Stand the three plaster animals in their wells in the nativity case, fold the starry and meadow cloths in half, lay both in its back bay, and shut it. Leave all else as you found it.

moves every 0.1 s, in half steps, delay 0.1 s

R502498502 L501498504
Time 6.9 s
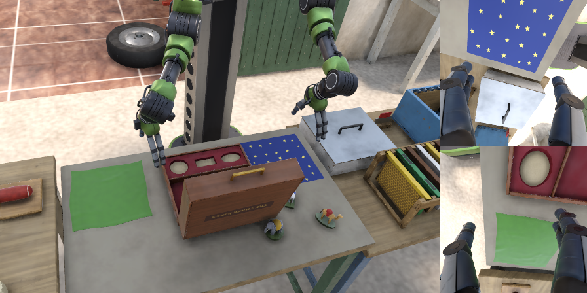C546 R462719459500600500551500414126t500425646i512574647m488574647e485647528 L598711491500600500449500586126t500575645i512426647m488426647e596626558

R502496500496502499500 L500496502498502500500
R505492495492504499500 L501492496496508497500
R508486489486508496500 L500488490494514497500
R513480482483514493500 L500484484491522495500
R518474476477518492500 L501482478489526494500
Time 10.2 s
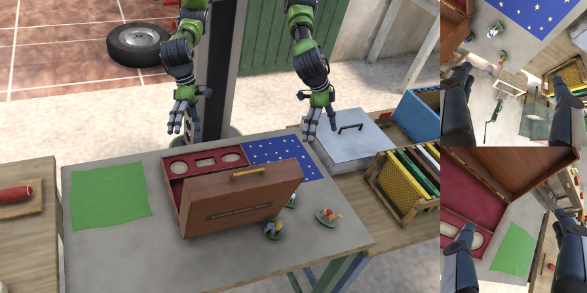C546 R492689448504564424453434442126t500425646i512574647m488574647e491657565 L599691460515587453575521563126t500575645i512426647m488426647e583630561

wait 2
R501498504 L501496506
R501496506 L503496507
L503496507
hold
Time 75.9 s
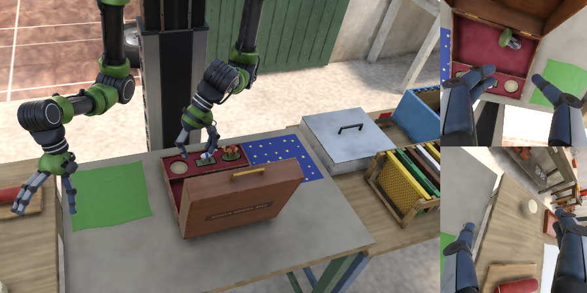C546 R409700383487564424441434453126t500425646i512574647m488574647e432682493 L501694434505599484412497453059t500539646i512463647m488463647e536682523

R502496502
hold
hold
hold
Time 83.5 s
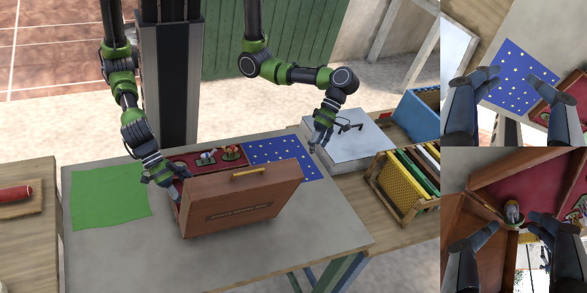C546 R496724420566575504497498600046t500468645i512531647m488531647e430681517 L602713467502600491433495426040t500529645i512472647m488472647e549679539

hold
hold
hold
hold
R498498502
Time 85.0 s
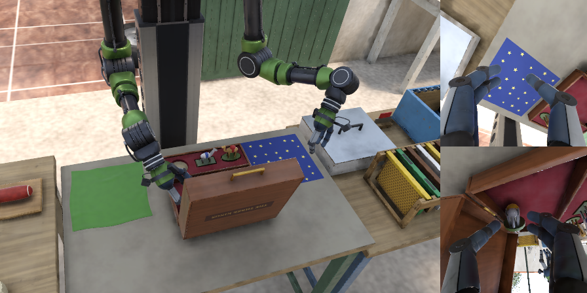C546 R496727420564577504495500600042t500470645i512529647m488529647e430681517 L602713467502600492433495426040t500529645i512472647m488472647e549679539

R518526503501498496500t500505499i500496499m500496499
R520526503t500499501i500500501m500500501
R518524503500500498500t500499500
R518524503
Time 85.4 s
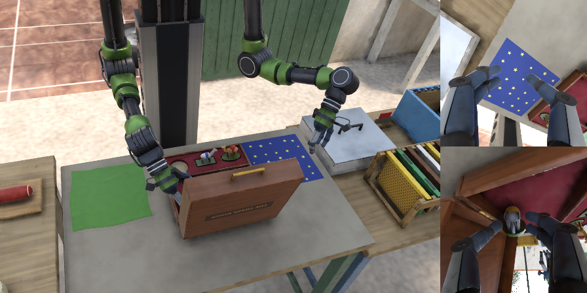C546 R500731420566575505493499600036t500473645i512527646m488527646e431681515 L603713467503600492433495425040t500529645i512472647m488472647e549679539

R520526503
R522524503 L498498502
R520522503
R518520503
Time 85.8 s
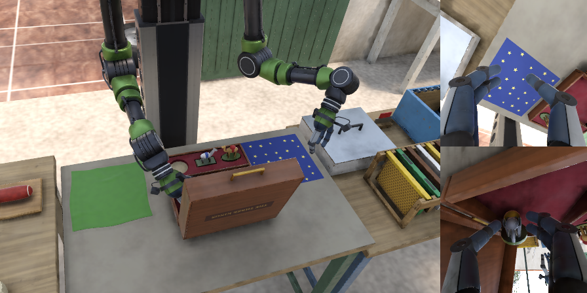C546 R503735420566575505494499600040t500471645i512528647m488528647e431681514 L603713467503600492433495425040t500529645i512472647m488472647e549679539

R514518502
R510514501
R508508501
R506506501
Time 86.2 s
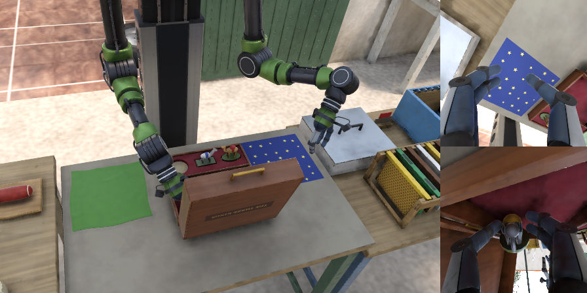C546 R506738420566575504494500600039t500473645i512528647m488528647e432681513 L602713467503600491433495426040t500529645i512472647m488472647e549679539

hold
Rt500497501
Rt500496501
Ri500500499
Rt500501501i500495499m500495499
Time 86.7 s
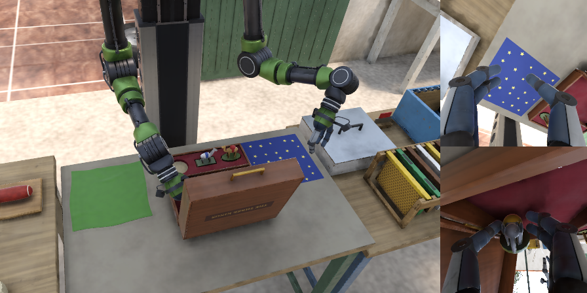C546 R507739420566575503494500600038t500473645i512528647m488528647e432681512 L602713467503600492433495426040t500529645i512472647m488472647e549679539

Rt500503501i500494500m500494500
Rt500503501
Rt500504500i500496500m500495500
Rt500499500i500495500m500499500
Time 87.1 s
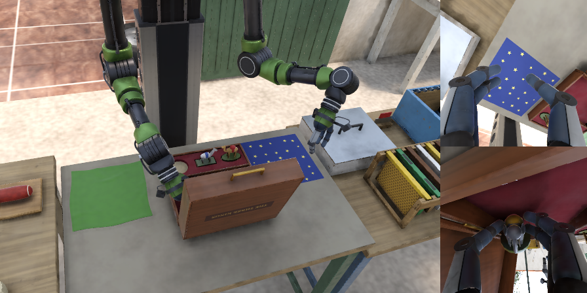C546 R507739420566575504494500600030t500477645i512524647m488524647e432681512 L602713467503600492433495425040t500529645i512472647m488472647e549679539

Ri500498500
Rt500505498i500497499m500495498
Rt500511497i500494498m500492497
Rt500514496i500491498m500489497
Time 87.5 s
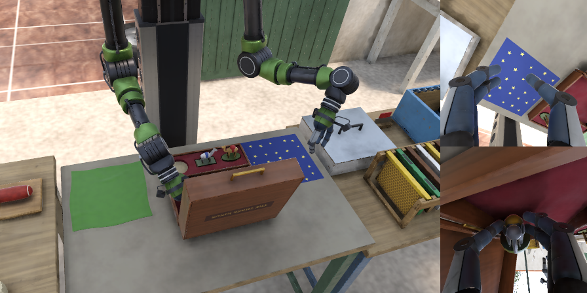C546 R507739420566575505494499600029t500477645i512523646m488522647e432681512 L602713467503600491433495425040t500529645i512472647m488472647e549679539

R500500502i500490498
R497498504m500489497
R497494506
R495488509
R494482513t500507498i500493498m500492498
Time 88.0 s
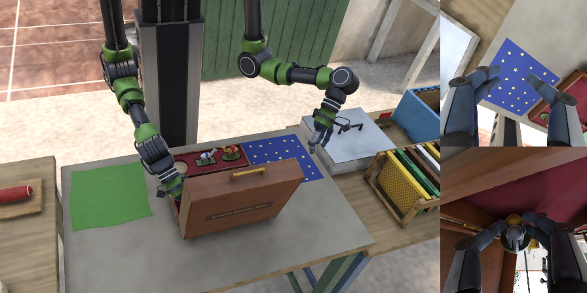C546 R507739420566575505494499600027t500479645i512523646m488523647e432681512 L602713467502600492433495425040t500529645i512472647m488472647e549680539

R493480517
R490478523
R490476527t500509497
R488476528t500510497i500492498m500490497
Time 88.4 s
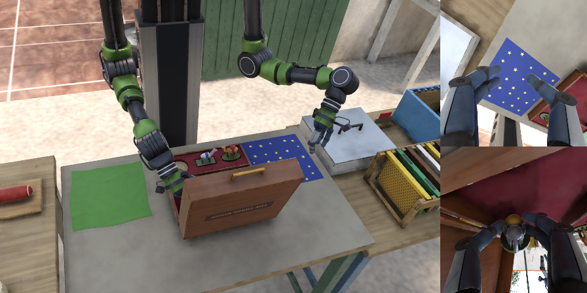C546 R506736423566575505494500600028t500478645i512523646m488522647e431681515 L602713467502600492433495425040t500529645i512472647m488472647e549680539

R488476528t500511497i500491498
R488480526t500512496i500491497m500489496
R490484525m500489497
R493490517
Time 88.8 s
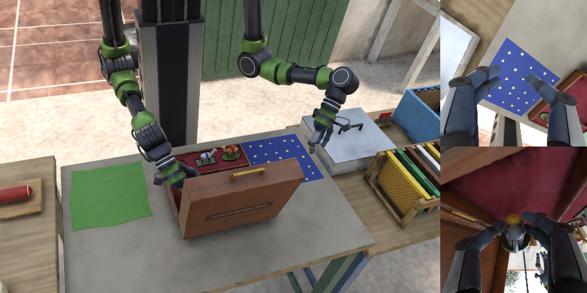C546 R504732428566575504494500600027t500478645i512523646m488522647e428681520 L602713467502600492433495425040t500529645i512472647m488472647e549679539

R495494509
hold
hold
hold
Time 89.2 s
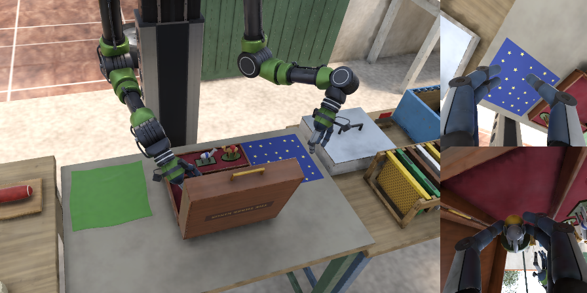C546 R503731430566575505494499600027t500478645i512523646m488522647e427681522 L602713467502600492433495425040t500529645i512472647m488472647e549679539

R500496502505504497500t500513495i500489497m500488496
R498494502511508494500t500515495m500487496
R495494503518512491500i500488497
R493492505522516487500
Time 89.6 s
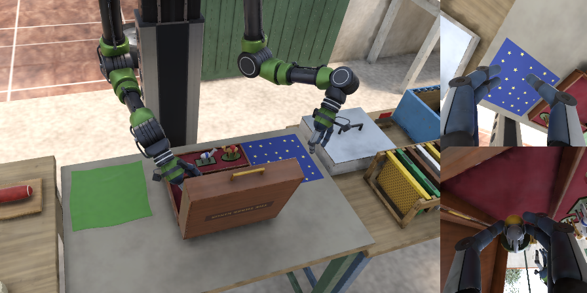C546 R503730430568573506496496600027t500479645i512523646m488522647e427681522 L602713467502600492433495426040t500529645i512472647m488472647e549679539

R491492507529520484500
R491492507533522483500
R491492507535524481500
R493490507535524481500
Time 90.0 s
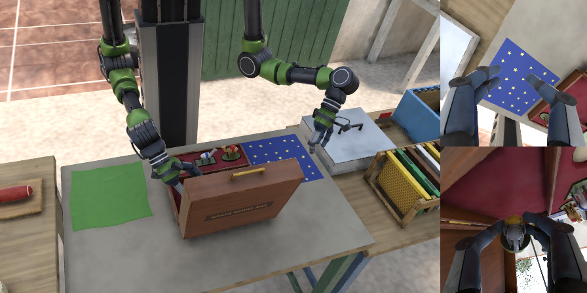C546 R502729431575565509507478597027t500479645i512523646m488522647e428681522 L602713467502600492433495425040t500529645i512472647m488472647e549679539

R491490507533524481500
R491490509533526481500
R493492509533526481500
R493492509533526481500
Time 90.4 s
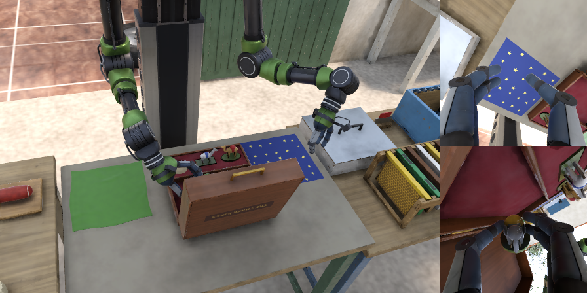C546 R501727432584554509518457589027t500479645i512523646m488522647e428681523 L602713467502600492433495425040t500529645i512472647m488472647e549679539

R493492509533526481500
R491492509533526481500
R491492507533528481500
R493492507533528481500
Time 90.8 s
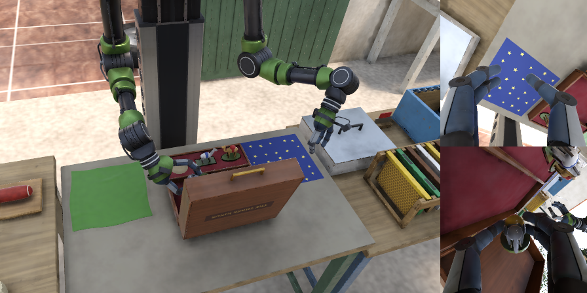C546 R500726433590543505525438575027t500479645i512523646m488522647e428681525 L602713467502600492433495425040t500529645i512472647m488472647e549679539

R495494507533528483500
R493494507533528483500
R493494507533528483500
R493494507533528483500
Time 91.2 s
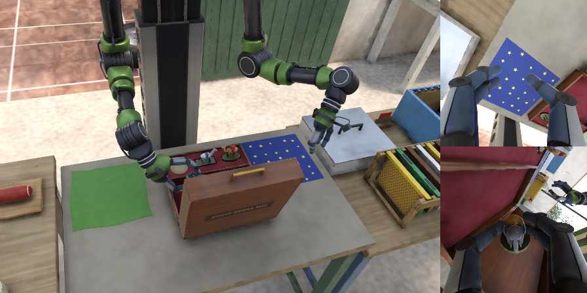C546 R499725434595532497529422556027t500479645i512523646m488522647e427681527 L602713467502600492433495425040t500529645i512472647m488472647e549679539

R495494509531528482500
R495494509531528482500
R494494511531528480500
R494494511533528481500
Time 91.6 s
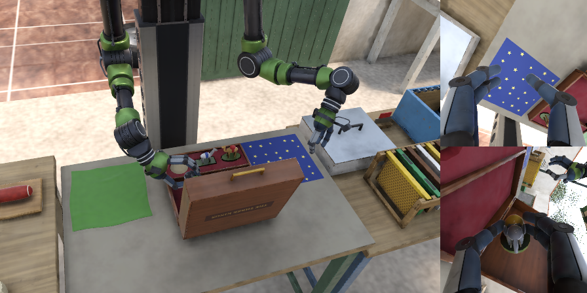C546 R498724434596524485528410535027t500479645i512523646m488522647e426680530 L602713467502600492433495425040t500529645i512472647m488472647e549679539

R495494509533526481500
R495494509533526481500
R495496507531526480500
R495496509532526478500
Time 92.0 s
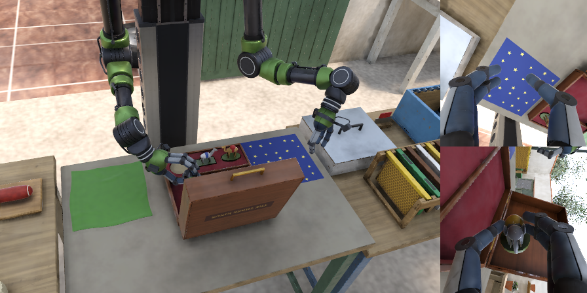C546 R498723436595517474520403511027t500479645i512523646m488522647e425679533 L602713467502600492433495425040t500529645i512472647m488472647e549679539

R495496509532526478500
R494496511534526479500
R495496509534526479500
R497494508532526478500
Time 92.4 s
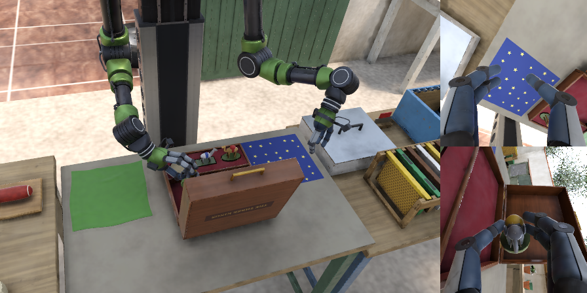C546 R497722437592512461508401489027t500479645i512523646m488522647e424679537 L602713467502600492433495426040t500529645i512472647m488472647e549679539

R495496507532524478500
R495496509534522477500
R495496509534522477500
R495496507534522477500
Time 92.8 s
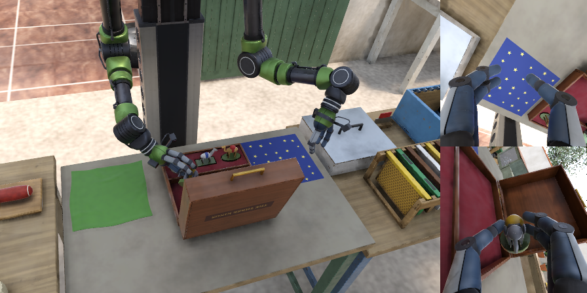C546 R496722438586509450492405470027t500479645i512523646m488522647e423678540 L602713467502600492433495425040t500529645i512472647m488472647e549679539

R497496508532522476500
R497496508532520475500
R497496508534520475500
R495496507534520475500
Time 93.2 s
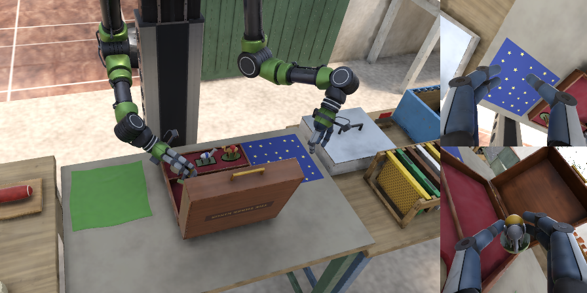C546 R496721439580508441474415454027t500479645i512523646m488522647e423677542 L602713467502600492433495425040t500529645i512472647m488472647e549679539

R495496507534520477500
R495496507534520477500
R495496507534520475500
R495496505534518473500
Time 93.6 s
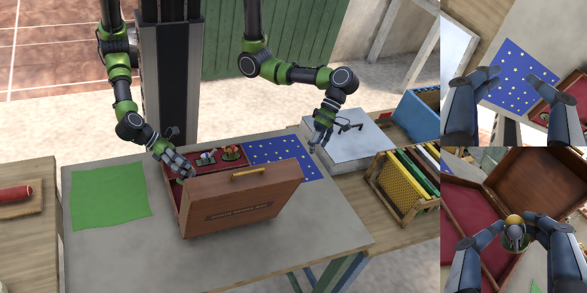C546 R495721439574510433457431441027t500479645i512523646m488522647e422676544 L602713467502600492433495425040t500529645i512472647m488472647e549679539

R495496505534516473500
R495496505534516473500
R495496507534516473500
R497496508534514473500
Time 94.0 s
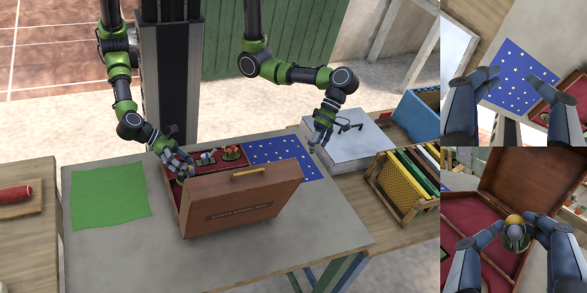C546 R494721440568514428441453435027t500479645i512523646m488522647e421676546 L602713467502600492433495425040t500529645i512472647m488472647e549679539

R497496506534514473500
R497496506534514475500
R497496506532514476500
R497496506530514478500
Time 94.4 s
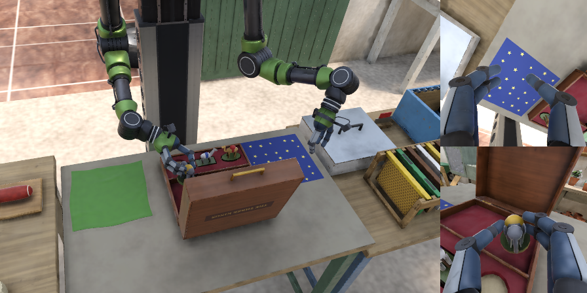C546 R494720441564519426429478433027t500479645i512523646m488522647e420675547 L602713467502600492433495425040t500529645i512472647m488472647e549679539

R497498504523512481500
R497498504519508485500
hold
hold
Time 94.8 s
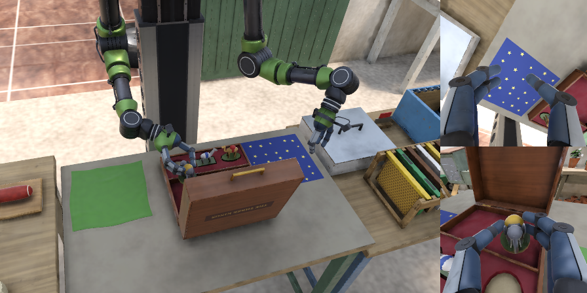C546 R493720441562523425424495436027t500479645i512523646m488522647e420675548 L602713467502600492433495425040t500529645i512472647m488472647e549679539

R498500502
hold
hold
R494498511
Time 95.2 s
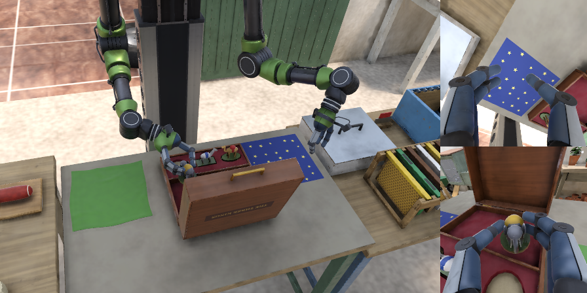C546 R493720441562523425423496436027t500479645i512523646m488522647e420675548 L602713467502600492433495425040t500529645i512472647m488472647e549679539

R489498523
R482500538
R477500547
R474502555t500514496i500487496
